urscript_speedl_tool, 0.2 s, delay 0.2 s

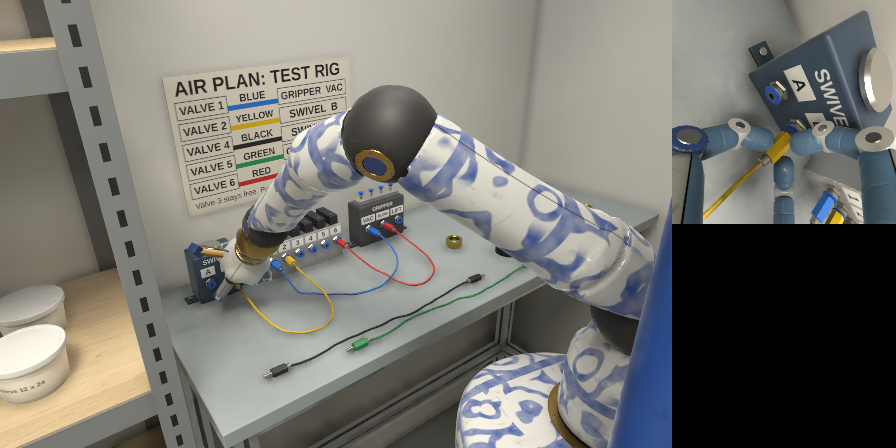R -230 483 818, -42 71 56, 47 -35 81, 18, tips 0 -19 132, 12 7 130, -16 9 133. Base. Camera 532, -2 41 91, 100 5 0

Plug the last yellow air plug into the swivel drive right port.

speedl(in_tool([-0.019, -0.013, -0.013, -0.17, 0.16, 0.06]), a=5)
rq_move(217)
set_thumb([0.000, 0.000, 0.000])
set_index([0.000, 0.000, 0.000])
set_middle([0.000, 0.000, 0.000])
set_base([0.000, 0.000, 0.00])
